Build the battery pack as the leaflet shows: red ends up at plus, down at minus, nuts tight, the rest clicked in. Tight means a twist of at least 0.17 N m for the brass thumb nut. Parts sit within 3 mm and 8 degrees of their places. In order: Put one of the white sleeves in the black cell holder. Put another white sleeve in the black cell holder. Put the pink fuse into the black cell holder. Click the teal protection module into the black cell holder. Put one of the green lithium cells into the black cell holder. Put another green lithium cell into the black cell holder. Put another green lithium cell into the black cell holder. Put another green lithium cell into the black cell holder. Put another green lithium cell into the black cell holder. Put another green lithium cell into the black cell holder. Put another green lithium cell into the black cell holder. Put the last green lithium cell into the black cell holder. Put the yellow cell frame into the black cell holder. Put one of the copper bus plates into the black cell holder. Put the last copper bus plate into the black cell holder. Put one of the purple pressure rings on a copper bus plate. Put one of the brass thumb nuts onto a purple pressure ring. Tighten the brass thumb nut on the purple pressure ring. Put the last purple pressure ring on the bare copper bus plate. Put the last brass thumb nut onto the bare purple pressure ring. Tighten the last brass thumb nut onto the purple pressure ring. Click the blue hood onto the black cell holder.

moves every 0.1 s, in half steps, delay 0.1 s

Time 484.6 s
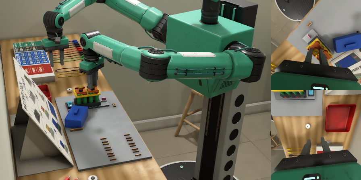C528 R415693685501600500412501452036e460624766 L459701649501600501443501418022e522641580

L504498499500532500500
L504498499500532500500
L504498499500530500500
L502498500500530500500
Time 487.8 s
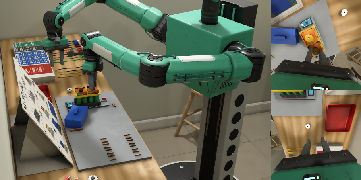C528 R415693685501600500412501452036e460624766 L460701649501600500531500595022e522647580

L504496501500504500500
hold
L504498499500500500515
L504498499500500500513
hold
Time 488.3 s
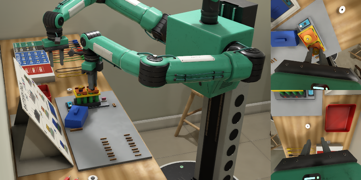C528 R415693685501600500412501452036e460624766 L460701649501600500534500594029e522647580

L502498500
hold
hold
hold
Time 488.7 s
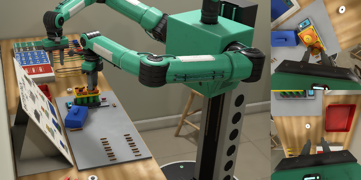C528 R415693685501600500412501452036e460624766 L460701649501600500534500594035e522647580

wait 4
L502498500500488500500
L502498500500464500500
L504498501500444500500
L504498501500438500500
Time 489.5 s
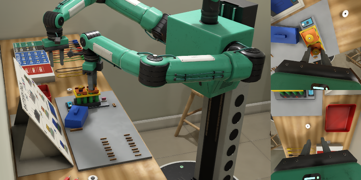C528 R415693685501600500412501452036e460624766 L459701649501600500518500598035e522647580

L502498500500438500500
L501498498498438500500
L502498500498438500500
L504498499500438500500
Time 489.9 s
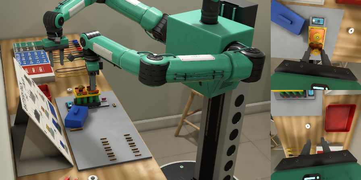C528 R415693685501600500412501452036e460624766 L459701649501600500471500596035e522646580

L504498499500438500500
L504498499500436500500
L502498500500438500500
L502498500500438500500
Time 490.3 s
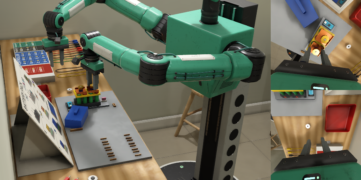C528 R415693685501600500412501452036e460624766 L460701649501600500431501573035e522645580

L502496500500438500500
L504496501500438500500
L504498499500438500500
L504498499500436500500
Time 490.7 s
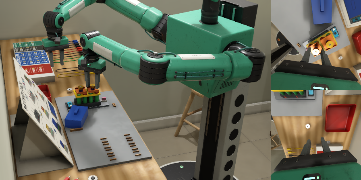C528 R415693685501600500412501452036e460624766 L460701649501600501406501535035e522644580

L502498500500436500500
L502498501500438500500
L504498501500438500500
L504498499498438500500
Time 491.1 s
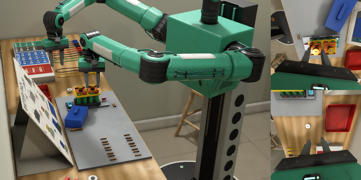C528 R415693685501600500412501452036e460624766 L459701649501600501401501488035e522644580

L503498497498438500500
L502498500500438500500
L502498500500438500500
L502498500500438500500
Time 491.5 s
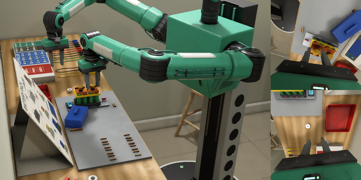C528 R415693685501600500412501452036e460624766 L459701649501600501416501445035e522642580

L502498500500438500500
L504498499500438500500
L504498499500438500500
L504498499500448500500
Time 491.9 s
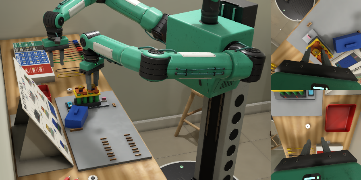C528 R415693685501600500412501452036e460624766 L459701649501600501450501414035e523641580

L502498501500472500500
hold
hold
L504498499
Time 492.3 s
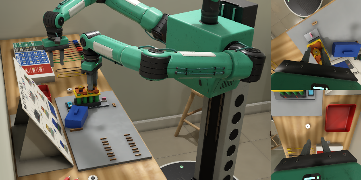C528 R415693685501600500412501452036e460624766 L459701650501600501466501406035e523641580

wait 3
L504498499500500500496
hold
hold
L502498500500500500496
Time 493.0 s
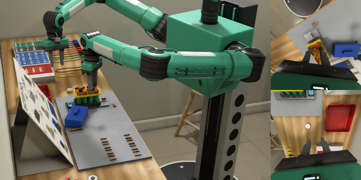C528 R415693685501600500412501452036e460624766 L460701649501600501466501406031e523640580

hold
L502498500500500500496
hold
L504498499500500500496
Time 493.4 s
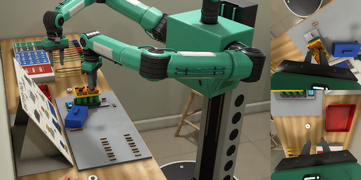C528 R415693685501600500412501452036e460624766 L459701649501600501466501406023e523641580

hold
L504498499500500500496
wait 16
L502498500500516502500
L502498501500548502500
L502498501500572502500
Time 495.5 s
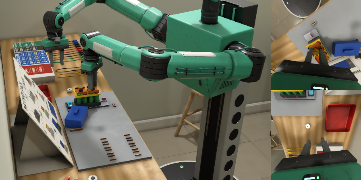C528 R415693685501600500412501452036e460624766 L459701649501600501458501409022e523641580

L502498501500578500500
L502498500500580500500
L502498500500580502500
L502498500502580501500
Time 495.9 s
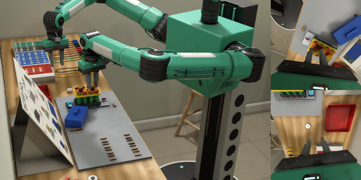C528 R415692685501600500412501452036e460624766 L459701649501600501415501448022e522642581

L504498499502582501500
L504498499500582502500
L504498499500580500500
L504498499500580500500
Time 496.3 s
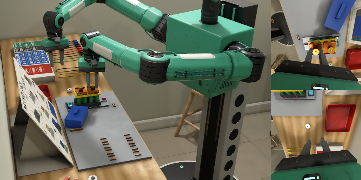C528 R415693685501600500412501452036e460624766 L459701649501600501400501504022e522644580

L502498501500582500500
L504498499500494500500
L504498499500460500506
hold
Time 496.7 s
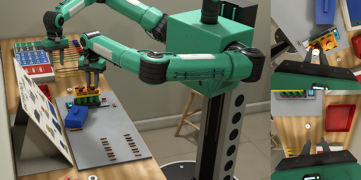C528 R415693685501600500412501452036e460624766 L459701649501600501403501525024e522644580

L504498499500498500506
hold
L504498499500500500515
L504498499500500500512
hold
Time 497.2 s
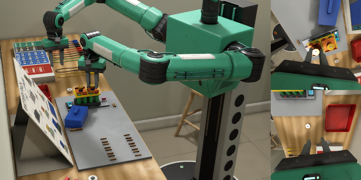C528 R415693685501600500412501452036e460624766 L459701649501600501403501523023e522644580

hold
hold
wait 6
L502498500500490500500
L502498500500466500500
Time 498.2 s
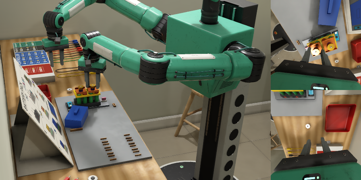C528 R415693685501600500412501452036e460624766 L460701649501600501403501523035e522644580

L502498500500446500500
L504498499500438500500
L504498499500438500500
L504498499498438500500
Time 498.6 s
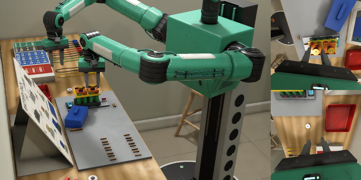C528 R415693685501600500412501452036e460624766 L459701649501600501401501490035e522644580

L504498499498438500500
L502498501500438500500
L502496500500438500500
L502496500500448500500
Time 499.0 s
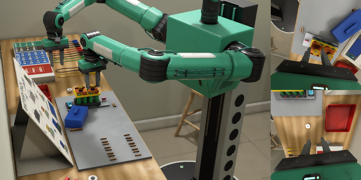C528 R415693685501600500412501452036e460624766 L460701649501600501416501446035e522642580

L504498499500472500500
hold
hold
L502498500
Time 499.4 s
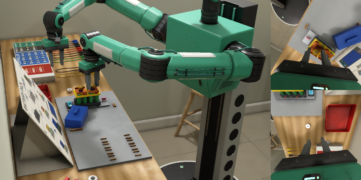C528 R415693685501600500412501452036e460624766 L460701649501600501431501428035e522642580

hold
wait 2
L502498500500500500496
hold
L504498499500500502496
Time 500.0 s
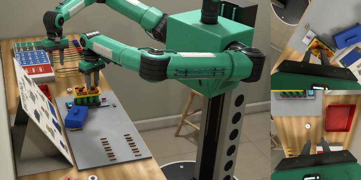C528 R415693685501600500412501452036e460624766 L459701649501600501431501428031e522642580

hold
L504498499500500500496
L502498500
L502498500500500500496
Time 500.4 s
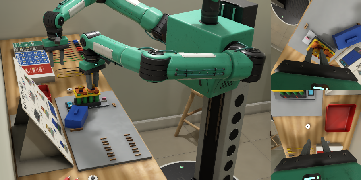C528 R415693685501600500412501452036e460624766 L460701649501600501431501428024e522642580

hold
hold
hold
L502498500500498500506
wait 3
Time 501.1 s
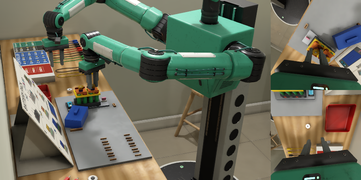C528 R415693685501600500412501452036e460624766 L460701649501600501431501427023e522642580

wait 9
L504498499500504502500
L504498499500512502500
L504498499500520500500
L502498500500522500500
